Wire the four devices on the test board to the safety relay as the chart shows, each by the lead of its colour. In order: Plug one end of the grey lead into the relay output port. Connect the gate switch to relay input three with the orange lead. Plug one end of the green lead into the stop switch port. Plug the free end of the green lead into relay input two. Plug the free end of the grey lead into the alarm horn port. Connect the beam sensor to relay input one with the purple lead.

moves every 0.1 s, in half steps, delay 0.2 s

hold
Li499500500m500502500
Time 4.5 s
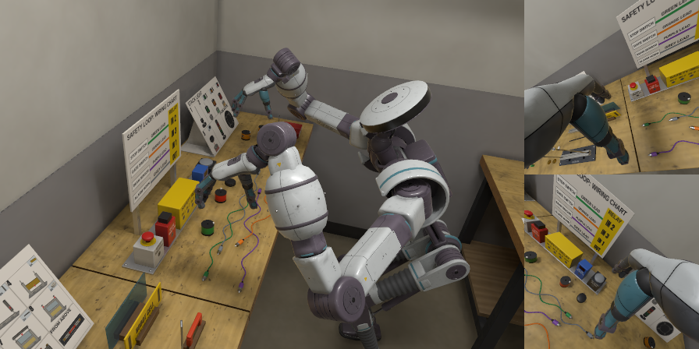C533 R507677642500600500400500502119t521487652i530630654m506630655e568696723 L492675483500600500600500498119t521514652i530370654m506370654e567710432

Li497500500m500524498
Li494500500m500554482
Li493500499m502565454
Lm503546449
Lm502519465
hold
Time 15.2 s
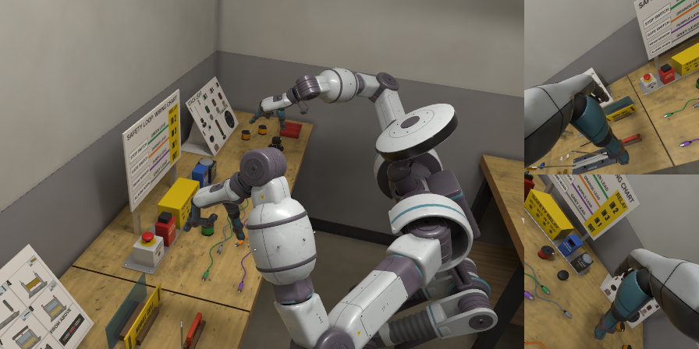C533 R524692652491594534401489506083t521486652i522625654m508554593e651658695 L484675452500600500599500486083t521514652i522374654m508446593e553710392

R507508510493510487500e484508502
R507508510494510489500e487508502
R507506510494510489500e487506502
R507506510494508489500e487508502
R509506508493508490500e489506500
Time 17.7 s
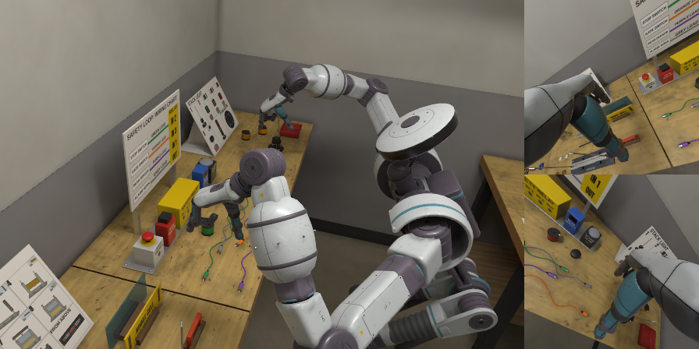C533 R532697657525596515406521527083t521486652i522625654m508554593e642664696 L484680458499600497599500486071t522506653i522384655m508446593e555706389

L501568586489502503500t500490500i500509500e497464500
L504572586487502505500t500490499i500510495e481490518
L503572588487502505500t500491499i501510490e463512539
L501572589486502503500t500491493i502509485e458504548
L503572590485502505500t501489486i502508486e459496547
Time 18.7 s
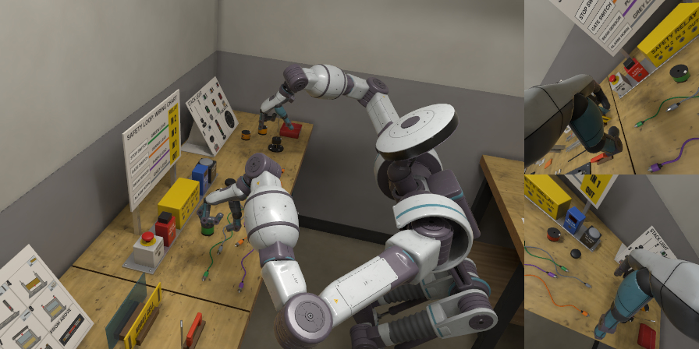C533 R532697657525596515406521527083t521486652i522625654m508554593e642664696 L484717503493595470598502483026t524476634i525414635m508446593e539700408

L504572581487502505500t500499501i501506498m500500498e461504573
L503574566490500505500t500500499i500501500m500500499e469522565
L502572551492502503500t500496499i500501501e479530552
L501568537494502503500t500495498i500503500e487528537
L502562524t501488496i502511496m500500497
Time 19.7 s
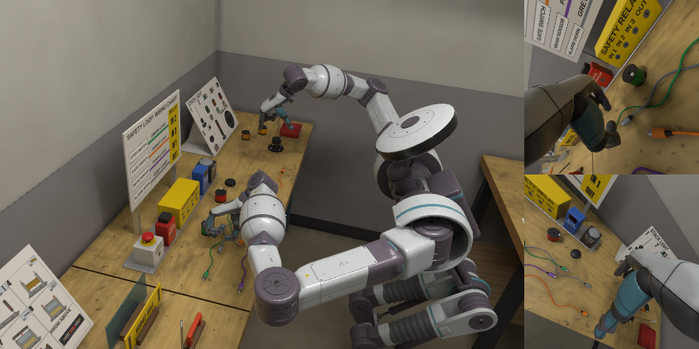C533 R532697657525596515406520527083t521486652i522625654m508554593e642664696 L485750526488590457598504481015t524467633i526417635m508446593e528709430

hold
hold
hold
L501512501501502499500t500499500i500501500
L501524501t500499500i500501500
L500534500t500497499i500503499m500500499e503510497
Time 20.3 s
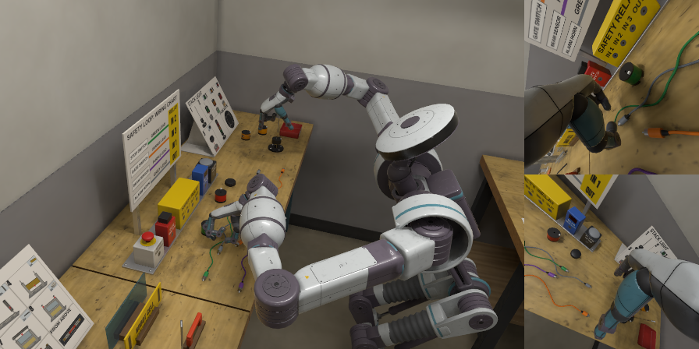C533 R532697657525596515406520527083t521486652i522625654m508554593e642664696 L485752526488590457598504480016t524467633i526417635m508446593e529710429

L500536500t500499500i500501500m501500500
L503532500m501500500
L501526501t500497499i500503499m500500498
L500518500t500500501i500501500m499500500
L500514500t500499500i500501500
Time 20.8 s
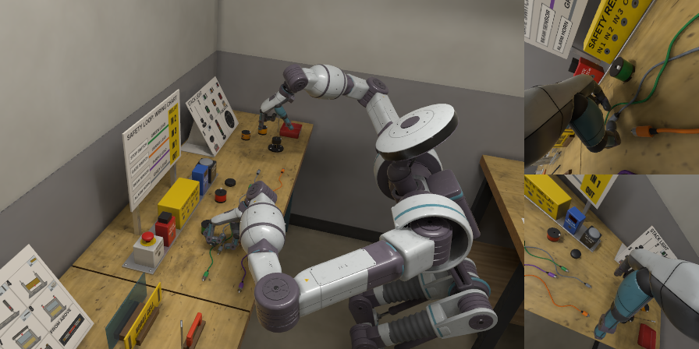C533 R532697657525596515406520527083t521486652i522625654m508554593e642664696 L485760526488590458598503480013t524466633i526418635m509446593e529714429

Lt500496499i500504499m500500498
Lt501500500i500500501m500500501
Lt500497499i500503499m500500499
Lt501494498i501506498m500500496
L499504499t500492497i501508497m500500496
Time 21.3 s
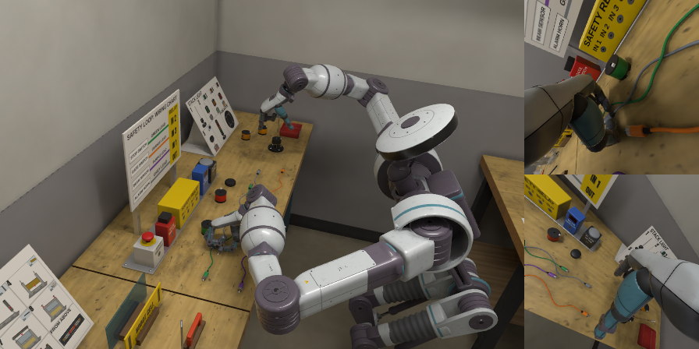C533 R532697657525596515406520527083t521486652i522625654m508554593e642664696 L485762527488590458598503480009t524463632i526422634m508446592e530715429

L499502499t501493498i501507498m500500496
L500500500t500496500i500504500m500500496
L500498500t501495499i501505499
L500498500t500494498i501507498m500500496
Lt500494498i501506498m500500496
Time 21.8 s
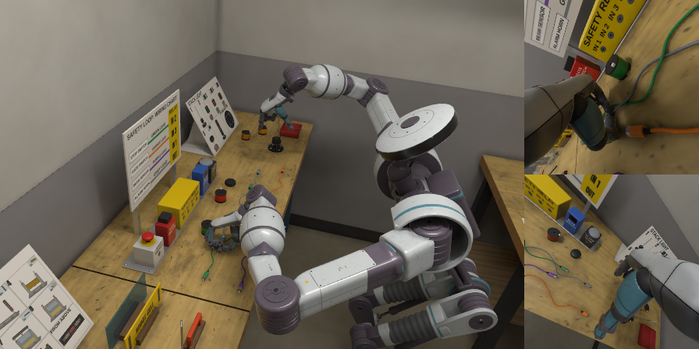C533 R532697657525596515406520527083t521486652i522625654m508554593e642664696 L485762527488590458598503480001t525457631i527426633m508446585e530715429

Lt500497499i501504499
Lt500497500m500499497
L500500500i500503499
Lm500499498
L500488500i500504499
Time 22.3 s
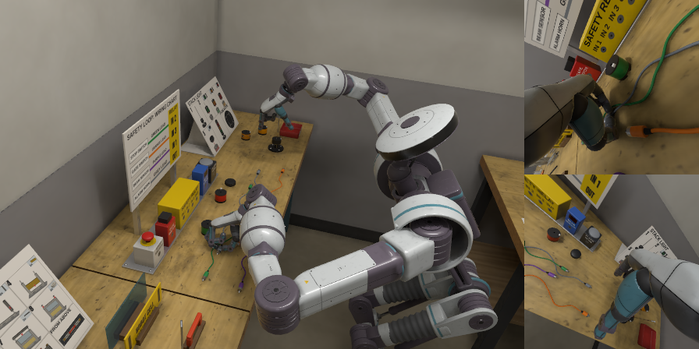C533 R532697657525596515406520527083t521486652i522625654m508554593e642664696 L485762527488590458598503480001t524457632i527427634m508445580e530715429

L500472500
L500448500500506500500e497468494
L499428501500514500500e498456487
L499414507500522500500t501496498e499452480
L500414511501530499500i501504498e502454480
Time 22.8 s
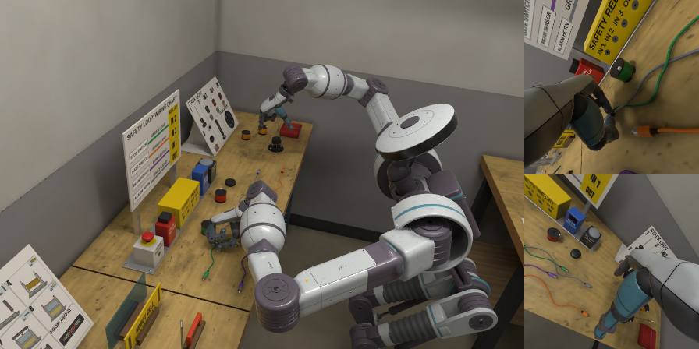C533 R532697657525596515406521527083t521486652i522625654m508554593e642664696 L485754527487590458597504477001t524457633i527427635m508445578e529709428

L499422521503536500500t500495498i501505498e505460477
L495438531503538500500t500494497i501506497
L493452540503536500500t500493497i501507497
L492464547503536500500t501492497i501508496
L490476554503536500500t502491496i502509495
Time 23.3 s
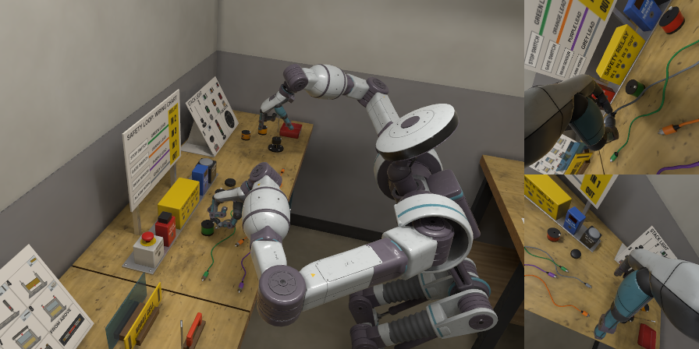C533 R532697657525596515406520527083t521486652i522625654m508554593e642664696 L483734533475590465586504448001t524457633i527427635m508445578e529700424

L489486556503536497500
L489494556504538498500t501490496e496498510
L490498554503538500500
L492500553503536500500
L490502554504536498500
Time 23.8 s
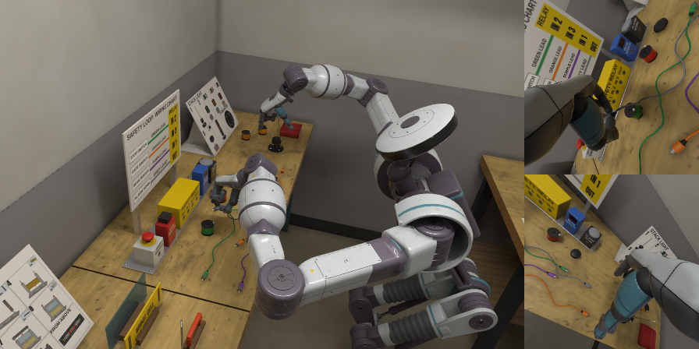C533 R532697657525596515406521527083t521486652i522625654m508554593e642664696 L480729548465591476563504423000t524457633i527427635m508445578e528698428

L490502554506538500500
L489502553504538501500
L488502554503536500500e492504523
L486504558504536498500e490502531
L486508561504536498500
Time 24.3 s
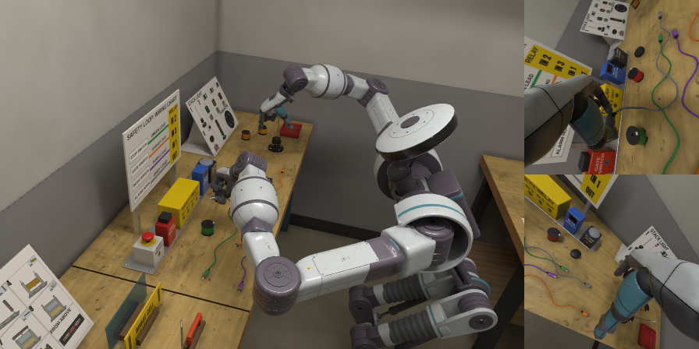C533 R532697657525596515406520527083t521486652i522625654m508554593e642664696 L477728563459591491533506406000t524456633i527427635m508445578e526700433

L483518559503538500500
L479526557503536500500
L476536555503534500500
L475546547503532500500
L473552538503528500500
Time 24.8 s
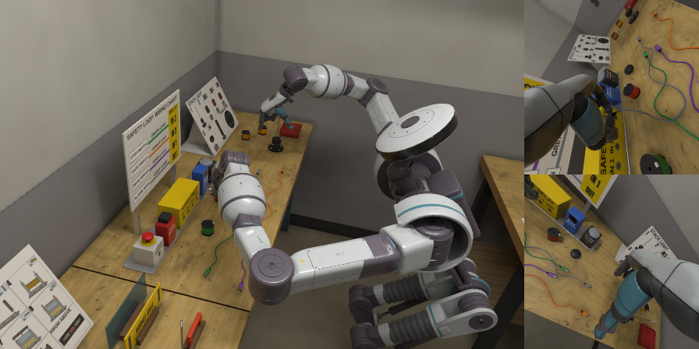C533 R532697657525596515406520527083t521486652i522625654m508554593e642664696 L472732579459591506500507400000t524456633i527427635m508445578e523704444

L474554525503520500500e498532528
L477552519503514500500e501528523
L481546512
L486540509500502500500
L487530505t502491496i501509496
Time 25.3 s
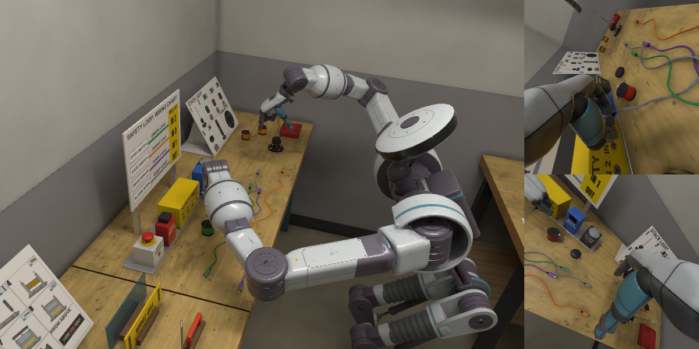C533 R532697657525596515406520527083t521486652i522625654m508554593e642664696 L466746588462591516480509402000t524456633i527427635m508445578e522713452

L490522502t502494497i501506497
L496512502t502496498i501504498
hold
hold
hold
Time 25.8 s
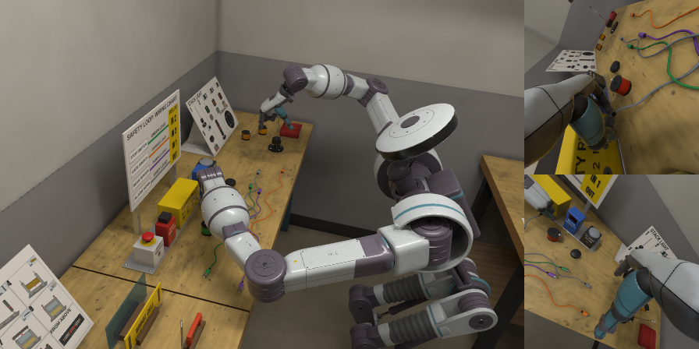C533 R532697657525596515406520527083t521486652i522625654m508554593e642664696 L463753589462591516480509402000t525457633i527427635m508445578e522716454

L500502500
L500502500500500497500
L497502500
L496500502
L494500503499500499500
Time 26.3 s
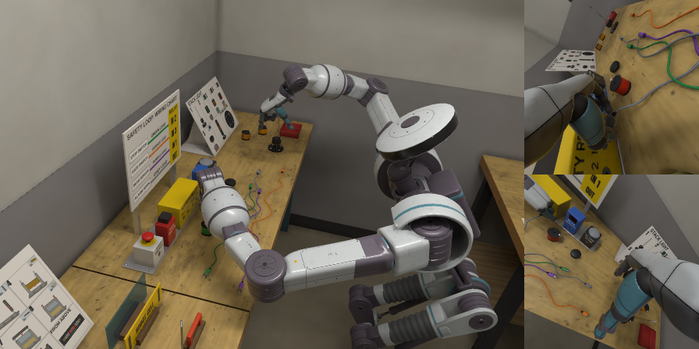C533 R532697657525596515406520527083t521486652i522625654m508554593e642664696 L463753589463592516480509402000t525457633i528427635m508445578e522716454

L494500503
L494498503502500504500
L493498502505498513500
L494496500503498514500
L497498500
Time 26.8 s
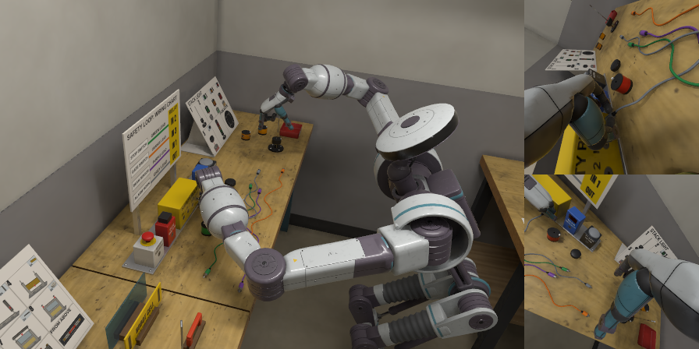C533 R532697657525596515406520527083t521486652i522625654m508554593e642664696 L461753589460590516480509402001t526457633i528427635m508445578e523716455

Lt499495498i500505498
Lt500494497i501506497
Lt500493497i501507497
Lt500489495i501511495m500500501
Lt501483492i502516491
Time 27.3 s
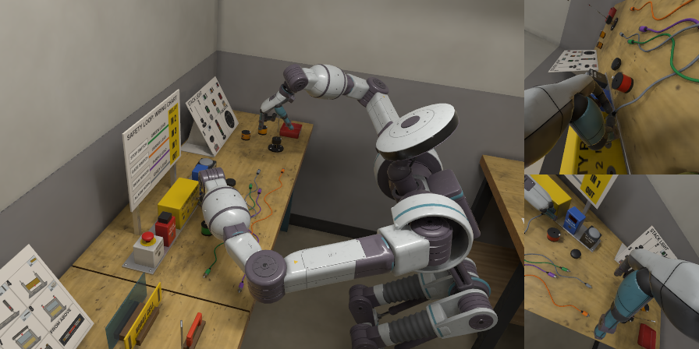C533 R532697657525596515406520527083t521486652i522625654m508554593e642664696 L461752589457589517480509402001t526457633i528427635m508445578e523716454

Lt502479489i504520488
hold
L494500500
Lm500500499
L493502502
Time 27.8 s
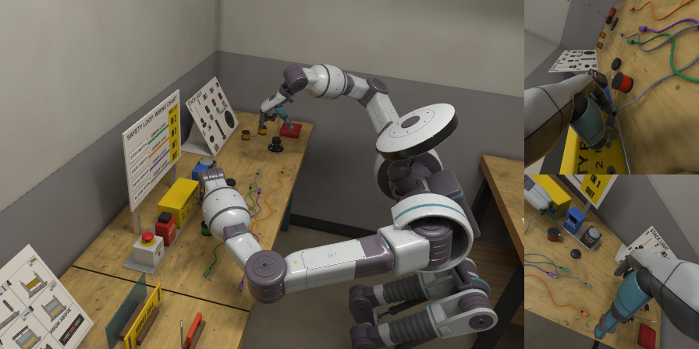C533 R532697657525596515406520527083t521486652i522625654m508554593e642664696 L461752589457589517480509402000t525456633i527427636m508445579e523716454

L492502503
L489502503
L489502503
L487502502
L484502502e497494506
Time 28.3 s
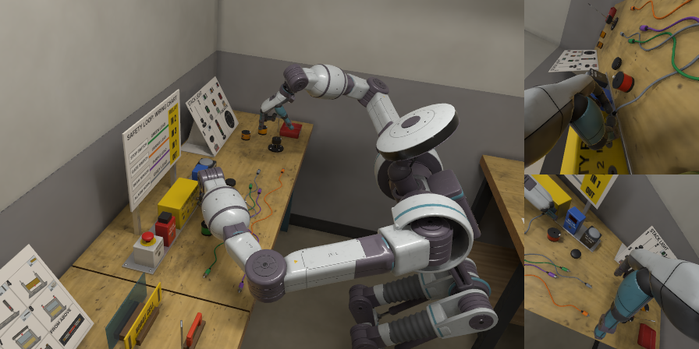C533 R533696657525596515406520527083t521486652i522625654m508554593e642664696 L460752590457589517480508402000t526457633i527427635m508445578e523716455

L484502502e497492506
L486502503
L483502503
hold
hold
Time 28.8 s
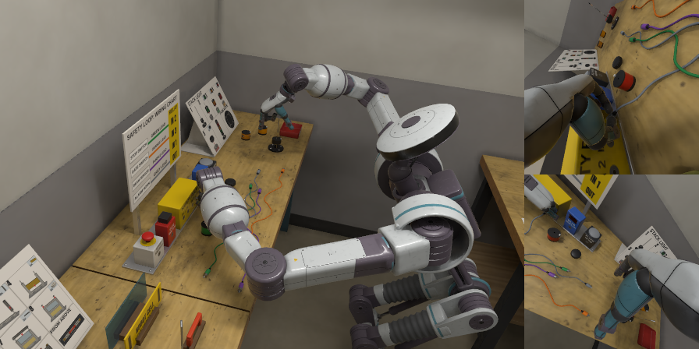C533 R533696657525596515406520527083t521486652i522625654m508554593e642664696 L459752590457589517480508402000t527457634i528428635m508445578e522715456

hold
hold
L499502499
L507502498
hold
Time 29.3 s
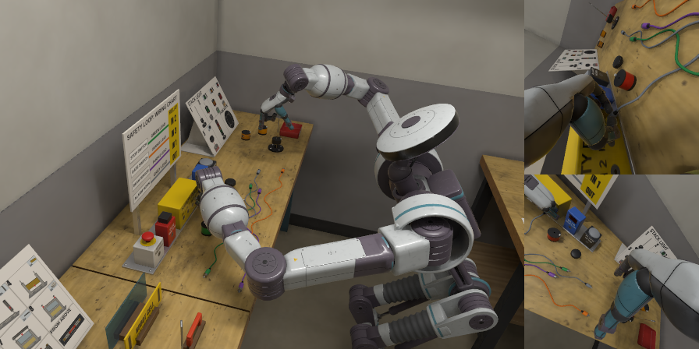C533 R532697657525596515406520527083t521486652i522625654m508554593e642664696 L459752590457589517480509402000t527457634i528428635m508445578e522715455

Lt500480489i503518489
L506500500t502478488i504520488
hold
L504500501500500500500
R501504501t500503501i500496501 L499500501t502489494i502511494
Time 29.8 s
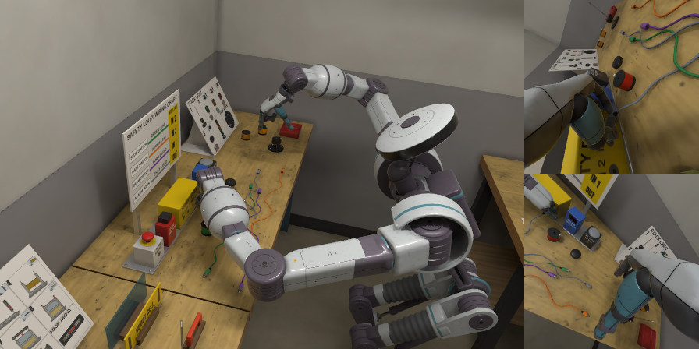C533 R532697657525596515406520527083t521486652i522625654m508554593e642664696 L460752590457589517480509402000t524457634i527428636m508445578e522715455

R503508503t500507501i500493500 L497500500t501500500i501500500
R506514505t500509501i500491500 L496500502
R507520507501500501500t500510500i500492499 L494500500t501501500i501499500
R512528508503500503500t500510500i500492499 L499494499t500501500i501498500
R517534511506498503500t500510500i500491500 L507484496t500502500
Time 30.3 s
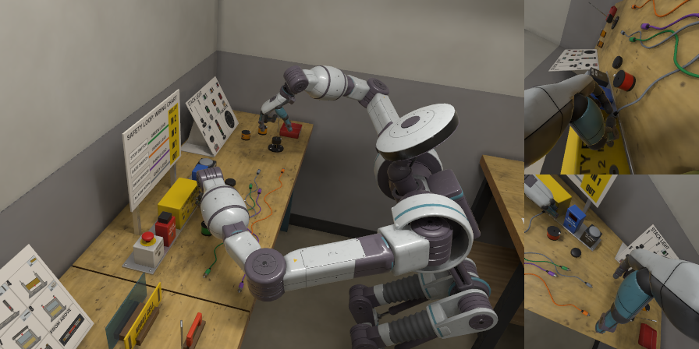C533 R533700658525596515406520527067t522496653i522614655m508554593e644666696 L459752590457589517480509402001t525457634i528427636m508445578e522715455

R522540515507498504500t500510500i500490495 L521464489500498500500t500503500i500497500m500500502
R525546518507500504500t500510499i501490490 L535446481500494500500t499505499i498494499m500501507
R523548519509500505500t500510494i501490485 L546440469500486500500t499502499i498498499m500500507e501462455
R523548519511498505500t501511486i502491486 L552448456499474499500t499504500i498496500m500500508
R523550516511498505500t502510482i502491491 L553460446499466499500t500506500i499494500m500500507
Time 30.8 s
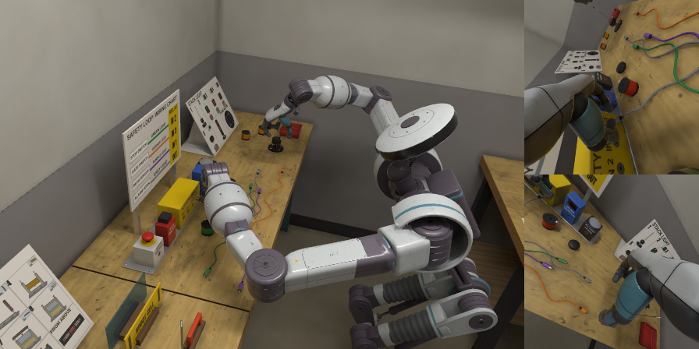C533 R538711663521595522405514527042t522513651i523596644m508554593e651676698 L466742586456589514485509401008t524462633i527422635m508445584e523710448

R522552515511500505500t502507487i502491497 L549476445499464499500m500501506
R522552515511500505500t501507493i501497499 L544488445497464497500
R520552516513498507500t500508498i500497500 L541498448498464496500t500501500
R519550515511498505500t500500502i500498499m500500499 L538500448497464497500
R517550511509500505500t500504501i501491497m500500497 L535502448497464497500
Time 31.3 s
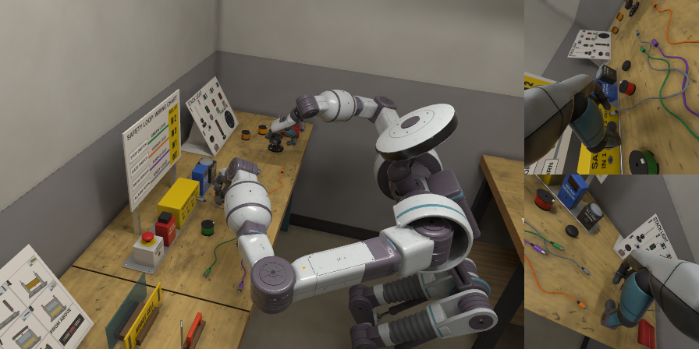C533 R544725668515593532404506527022t524528633i525586635m508554593e661688699 L479736570455589499519508402016t524467633i526416635m508446592e526706435

R514548508509500505500t500501499i500499500m501500500 L535500451499464499500e506492479
R512546508509498505500t500504498i500501501m500500501 L537502452497464497500
R509542508507498504500t501508497i501496499m500500499 L535500451496464499500
R507540504506500503500t500501500i500501501m500500501 L537502452496464499500
R506536503506500503500t500501500i500500501m500500501 L537504449497466497500
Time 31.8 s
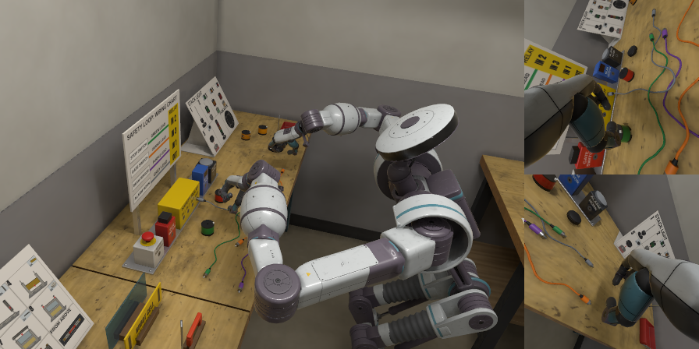C533 R547737671510591540404499527015t524533633i526582634m508554592e668697698 L489735556459590483550507414016t524467633i526416635m508446592e528705429

R503532503t499498501i499504501 L537508447497466497500
R504530501501500501500 L535516448496468499500e504498493
R504528501501500501500 L533530454494470497500
R501524501 L524540462496476499500
R500522500 L519550474497482497500
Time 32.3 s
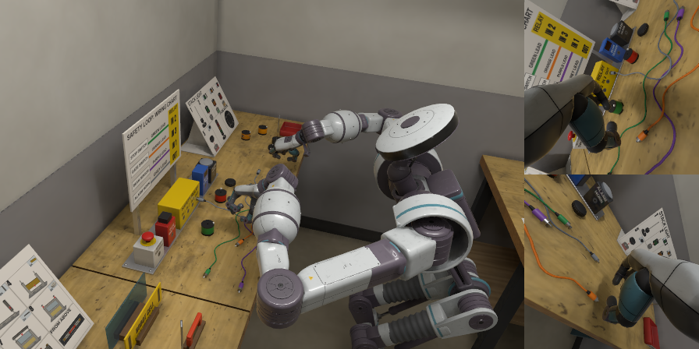C533 R549746671509590542404497527016t524533633i526584635m508554593e670699698 L500739542467590471574505433016t524467633i526416635m508446592e530706426

R500518500 L512548484497488497500
R500516500 L507544490
R500512503 L504534496e503512500
R500510500 L501524499e501506499
R500506500 L500514500
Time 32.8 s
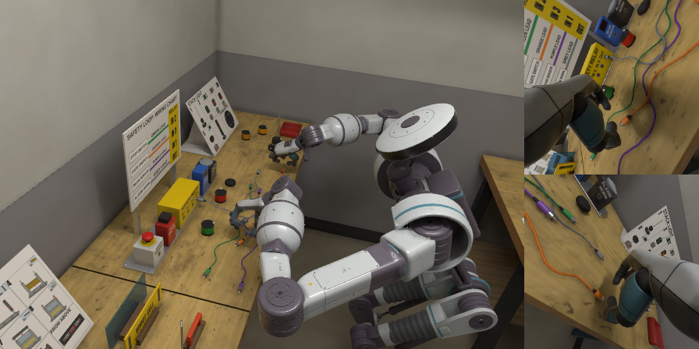C533 R549751672509590542404497527016t524533633i526584635m508554593e671700698 L503750537471590467580504440016t524467633i526416635m508446592e531713425

R500502500
hold
hold
L483508484500498500500t500497500i500503500
R500502500 L468518467t500498499i500501499
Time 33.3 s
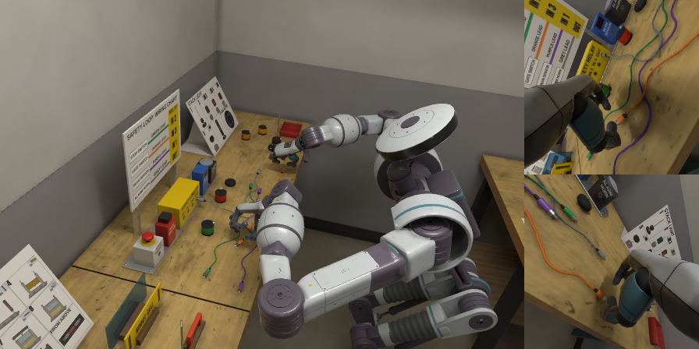C533 R549752672509590542404497527016t524533633i526584635m508554593e671700698 L503752537471590467580504440016t524467633i526416635m508446592e531713424

R500504497 L472522471t500495499i500504499m500500498
L487522485t500499500i500502500m500500501
R500504500 L494520495t500499500i500502500m500499500
R500504503501502499500 L497518500t500502501i500500501m500499501
R499504501 L500518500t500501500i500501500e501504501
